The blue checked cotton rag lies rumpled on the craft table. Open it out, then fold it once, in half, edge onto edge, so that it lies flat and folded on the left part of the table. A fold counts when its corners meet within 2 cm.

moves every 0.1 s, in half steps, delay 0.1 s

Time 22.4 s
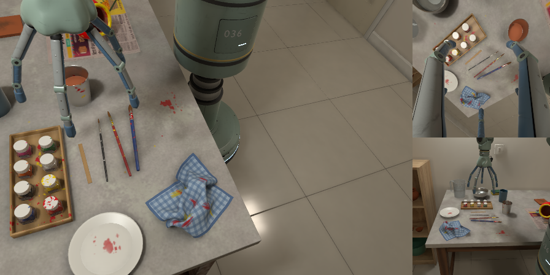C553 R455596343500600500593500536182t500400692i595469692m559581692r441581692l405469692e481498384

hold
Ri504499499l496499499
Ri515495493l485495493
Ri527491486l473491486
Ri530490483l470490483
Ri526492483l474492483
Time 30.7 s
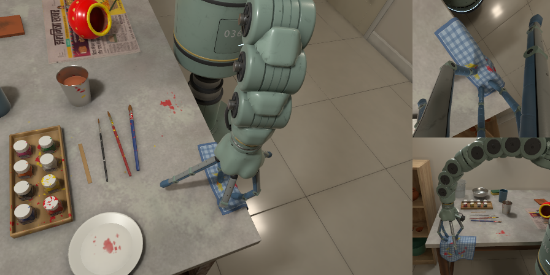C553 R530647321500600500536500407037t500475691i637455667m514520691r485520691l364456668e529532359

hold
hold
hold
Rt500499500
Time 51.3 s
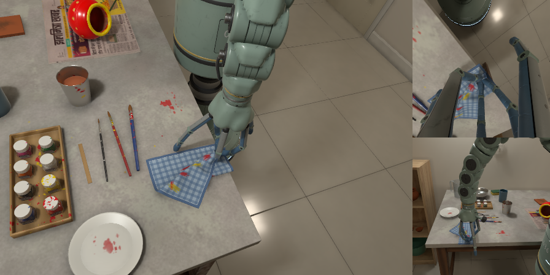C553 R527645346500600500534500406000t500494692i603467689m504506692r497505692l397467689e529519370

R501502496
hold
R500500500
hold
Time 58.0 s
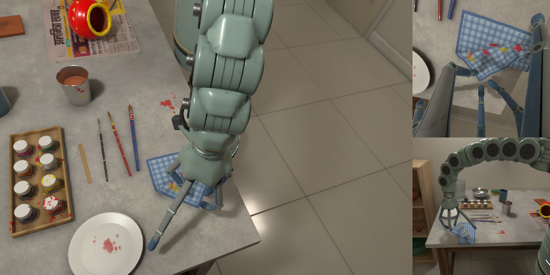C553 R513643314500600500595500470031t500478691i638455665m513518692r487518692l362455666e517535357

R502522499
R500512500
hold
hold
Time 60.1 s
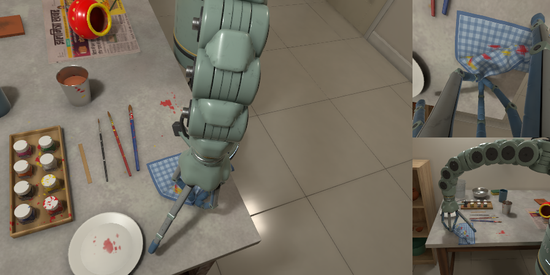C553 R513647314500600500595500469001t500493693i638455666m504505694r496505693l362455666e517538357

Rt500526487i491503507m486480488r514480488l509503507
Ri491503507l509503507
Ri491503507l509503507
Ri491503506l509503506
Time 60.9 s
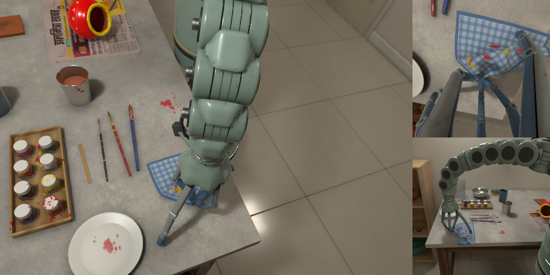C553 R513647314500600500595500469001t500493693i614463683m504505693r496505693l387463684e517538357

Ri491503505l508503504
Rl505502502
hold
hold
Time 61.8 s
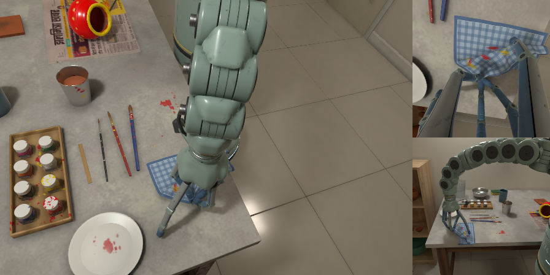C553 R512646315500600500593500464001t500493693i603467689m504505693r496505693l397467689e516536357

R462458518500548500500
R458466525502544499500
R454472527502544499500
R454484531503546501500
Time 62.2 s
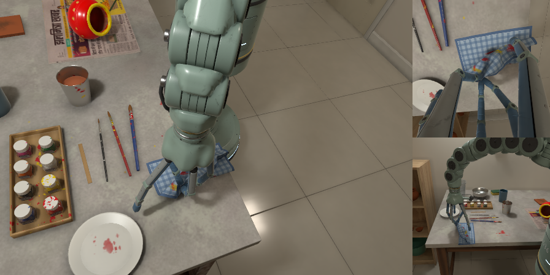C553 R506638318500600499577499436001t500493693i603467689m504506693r496505693l397467689e512527361

R453498536503546501500
R454506533500544500500
R463508528500538500500
R475510524503528501500
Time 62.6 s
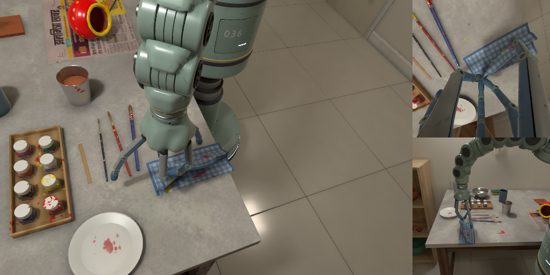C553 R494635325500600499548499412001t500493693i603467689m504506693r496505693l397467689e505523365

R488508513503514501500
hold
R500500500
hold
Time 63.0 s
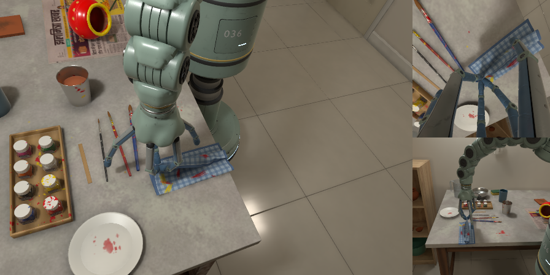C553 R491637328500600500536500407001t500493693i603467689m504506693r496505693l397467689e502523366

hold
hold
R493510505
R487520511
R486528514500498500500
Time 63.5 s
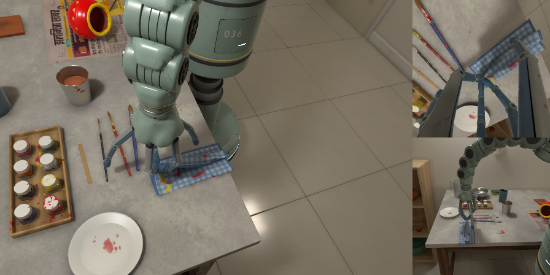C553 R490638329500600500536500407001t500493693i603467689m504506693r496505693l397467689e502523366

R487530511
R490530508
R492524507
R497512503
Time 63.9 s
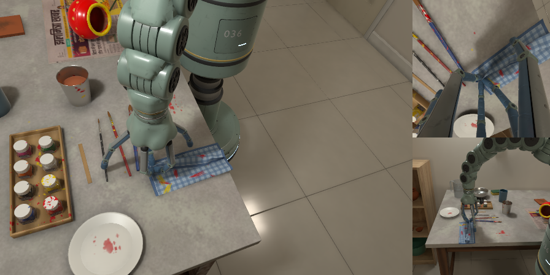C553 R488644331500600500537500407001t500493693i603467689m504506693r496505693l397467689e499528366

hold
hold
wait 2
Rt500522489i503499498m488483490r512483490l497499499
Rt500507494i517495491m496494494r504495494l484495492
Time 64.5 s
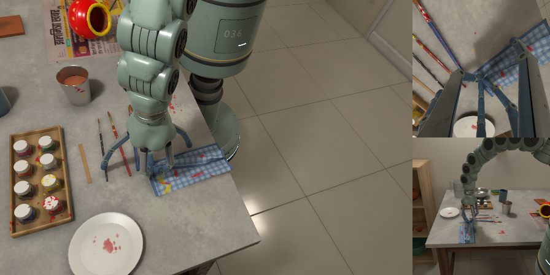C553 R487645332500600500537500407001t500493693i603467689m504506693r496505693l397467689e499529366

Rt500491498i529491482m505507498r494508498l476492485
Rt500485500i525492483m508512499r491512499l471490479
Rt500483502i517494486m509512501r490513501l480493484
Rt500492501i509497492m505507501r495507501l490497492
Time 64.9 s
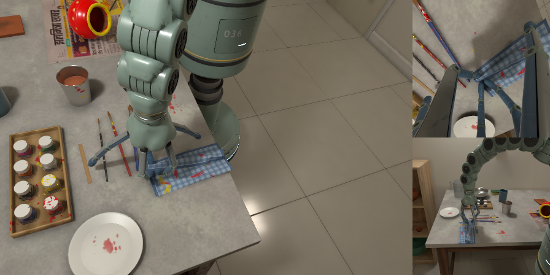C553 R487645332500600500537500407022t500482691i631457672m510514691r490514691l368457671e499529366

Rt500499500m501502500r499502500l497499497
hold
hold
Rl499500500
hold
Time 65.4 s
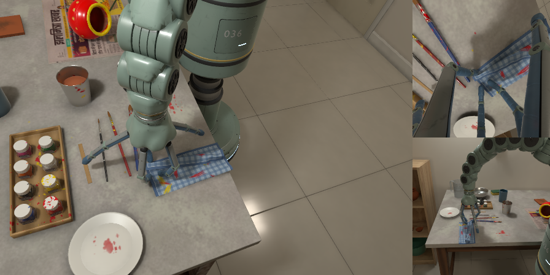C553 R487645332500600500537500407031t500478692i638455665m513518692r487518691l362455665e499529366

hold
hold
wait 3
R500490500
R500480500
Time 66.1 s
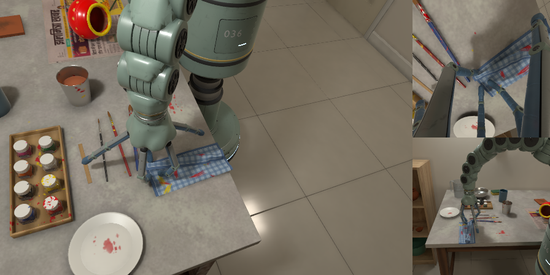C553 R487645332500600500537500407031t500478692i638455665m513518692r487518691l362455665e499529366

R500476500
R501478502
R501486502
hold
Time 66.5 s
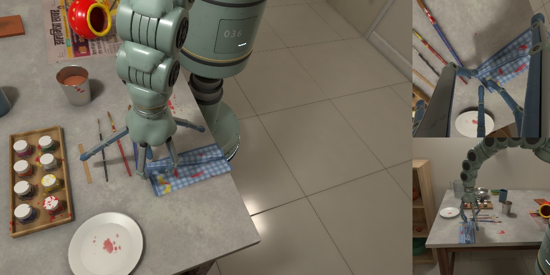C553 R487641331500600500537500407031t500478692i638455665m513518692r487518691l362455665e499525367

hold
hold
hold
R506494500t500505500m497496500r503496500
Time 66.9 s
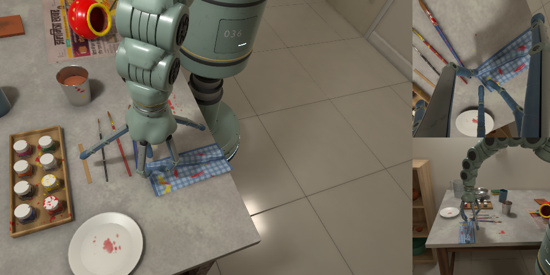C553 R487640332500600500537500407031t500478692i638455665m513518692r487518691l362455665e499524367

R516488498500498500500
R537490497505498502500t500505500m497496500r503496500
R559496494510498503500t500505500m497496500r503496500
R576498492512498504500t500502499m499498499r501499499
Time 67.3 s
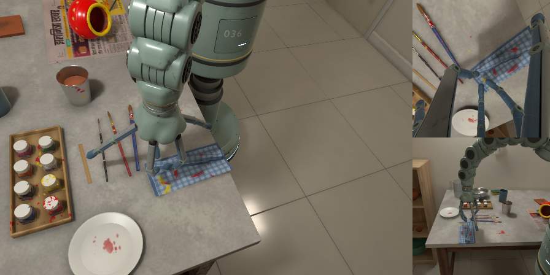C553 R493638332499600503538503408021t500484692i638455665m510513692r490514691l362455665e503523366

R582500492512496504500t500509496i496501504m495493497r505494497l503501502
R576504492512496504500t500502499i499500500m499498499r501499499l501500500
R563510492510498505500t500508498i496501503m496494498r504494498l503501503
R539516497t500512495i495502504m494491496r507491496l507502506
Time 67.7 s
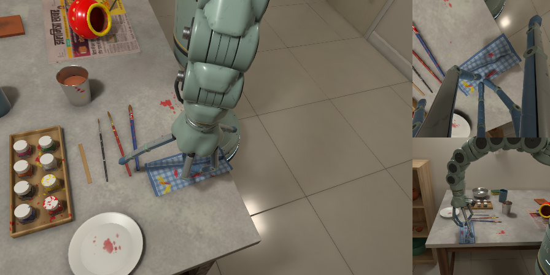C553 R509639331495599511540512409009t500490689i635456669m506508690r493509690l364456667e517525361

R518518496t500515493i494502505m492489494r508489494l509503507
R504512501t500493503i510497491m502503502r498503502l496499496
Rt500489505i509497492m503505503r497504503
Ri509497492
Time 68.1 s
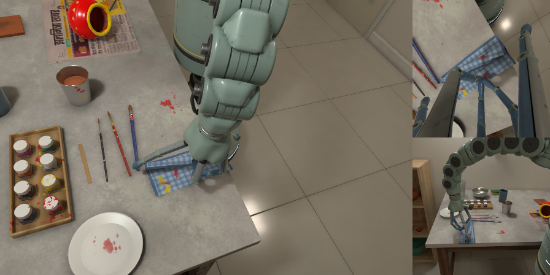C553 R513642330494599513540514409000t500497687i626459677m504506689r495507689l370458672e521529359

R499500498i505498495
hold
Ri504499497
R503506503
R510514505i505498495
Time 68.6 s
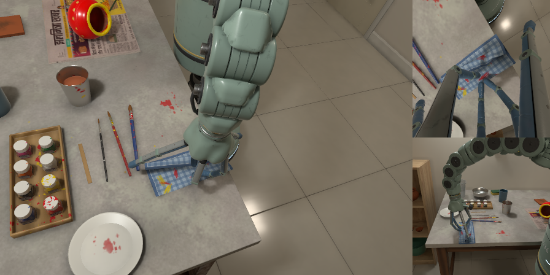C553 R513641330494599513540514409013t500487692i631457672m507510692r493510691l362455665e521529359

R510522505i505498495
R508524504
R503520501
hold
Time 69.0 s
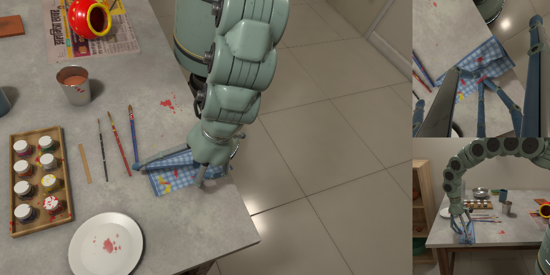C553 R514645331494599513540514409013t500487692i636456667m507510692r493510691l362455665e522532359

hold
R496502508497500499500t500497500m503504501r497504501
R493500515495500498500t500492500m507509501r493509501
R490500520495500498500t500487500m511515501r489515501
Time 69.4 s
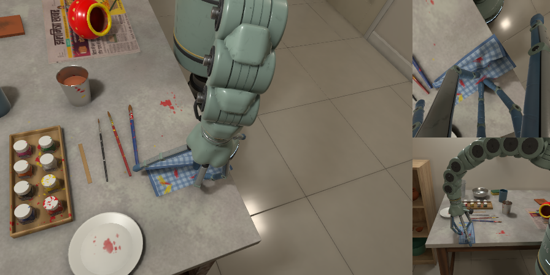C553 R515647331494599512540513409012t500487692i638455666m507509691r493509691l362455665e522532359

R493502522495500498500t500484500m515520500r486520500
R492502520495500498500t500483500m517524499r483523499
R491500518495500498500t500483500m519526499r481526499
R491502516495500498500t500484500m519526498r481526498
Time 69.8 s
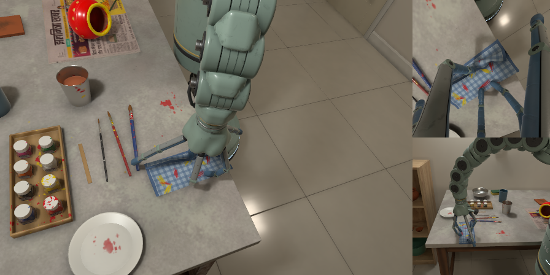C553 R513647335496600508540508409047t500470692i638455666m517524690r482524690l362455665e520527363

R492502520497500497500t500487500m515520498r488516499
R494494513r498502501
R499486503m501502501r504494502
R500476500m492489503r507491502
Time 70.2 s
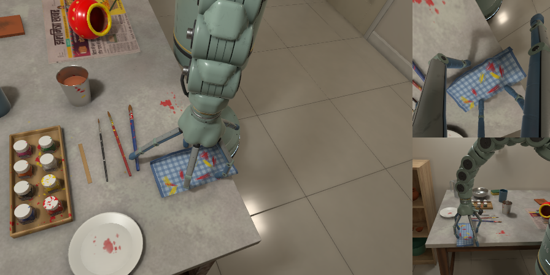C553 R511646339498600504540504409110t500449692i638455666m541556688r462552689l362455665e517525365

R500468500m490486503r505493501
R500472500
R500480500
R500490500m499498500
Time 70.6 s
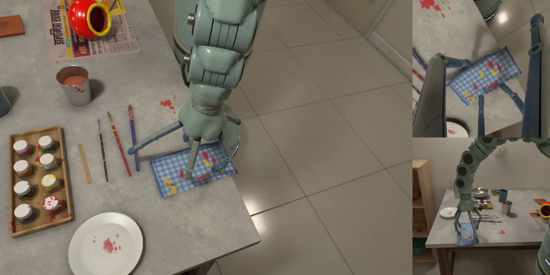C553 R511640338498600504540504409093t500449692i638455666m532544691r469542691l362455665e517520367

hold
hold
R501506497497500499500t500503500m498498500r502498500
R499510492t500508500m495493500r505493500
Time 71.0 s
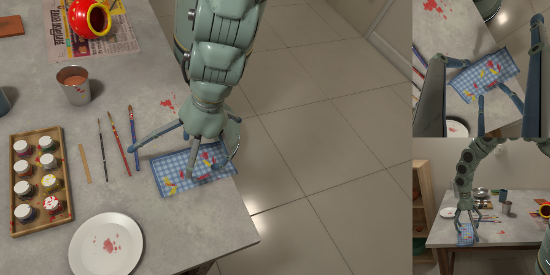C553 R511639338498600504540505409091t500448692i638455666m531542691r469542691l362455665e517519367

R498512488497498499500t500512500m493490500r507490500
R500514487496498499500t500506499i499500501m497496500r503496500l501500501
R500512487495498498500t500501500i501500499l499500500
R498510488t500502500m499499500r501499500
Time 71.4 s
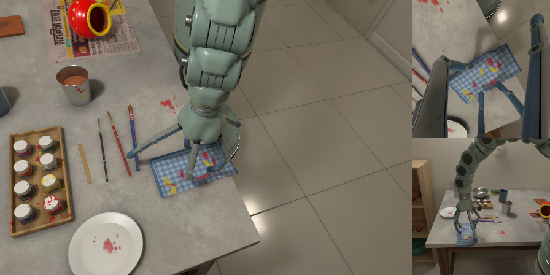C553 R511642336499600502541502409071t500459691i638455666m525534692r475534691l362455665e516521366

R497506492497500499500t500511498i497501503m494492498r506492498l504501503
Rt500502500i501500500m499498500r501498500l501500500
Rt500503500i499500500m498497500r502497500l500500499
Rt500495501i501500499m502502501r498502501l497499498
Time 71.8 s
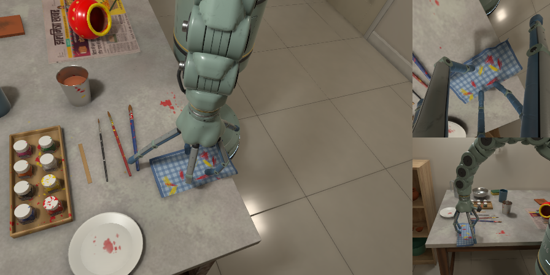C553 R511643335500600500541500409060t500465690i637455667m522530690r478530690l365456668e515523366

Ri502499498
R500508500
R500516500
R500518500i501500499
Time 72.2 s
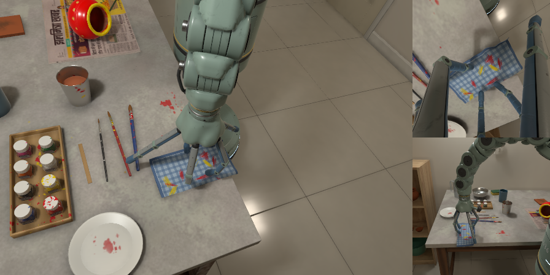C553 R511644335500600500541500409066t500461691i637455666m523532691r477532691l361455665e515523366

R500516500
R500510500
R500504500i502499498
hold
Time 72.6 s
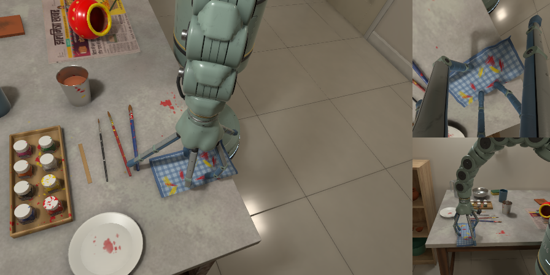C553 R511647335500600500541500409066t500461691i636456667m523532691r477532691l362455666e515526365

hold
Ri500500499
R499502503500506500500
R498502507500518500500i501500499
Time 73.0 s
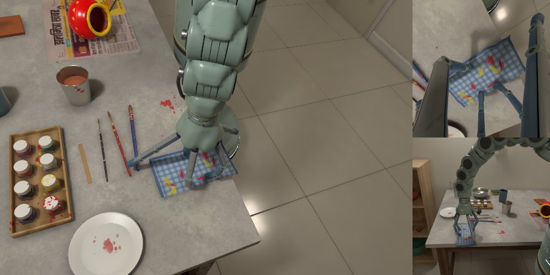C553 R511647335500600500541500409066t500461691i638455666m523532691r477531691l362455666e515526365

R496502514500532500500i503499497
R495502521500542500500t500500501i503499497
R494502524500548500500i505498495r499501501
R495502521500550500500i505498495
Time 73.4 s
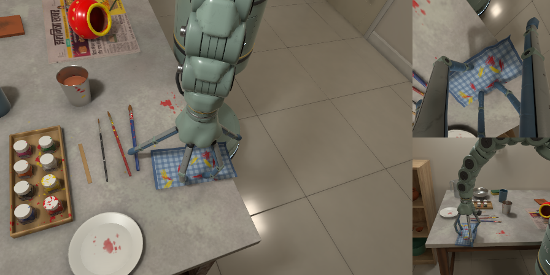C553 R510647337500600500522500402066t500461691i633457670m523532691r477532691l362455666e515525366

R494502519502550499500t500498500
R493502522502550499500i505498495
R494504524500548500500t500498500
R490504527500548500500
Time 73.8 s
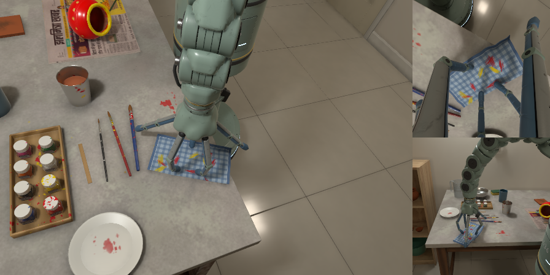C553 R509647341500600500485500401067t500461691i635456669m523532691r476533692l362455666e514523368

R487502528502550499500i503499497
R484502531502550499500t500498501r500499500
R483502536500548500500
R484502538500548500500
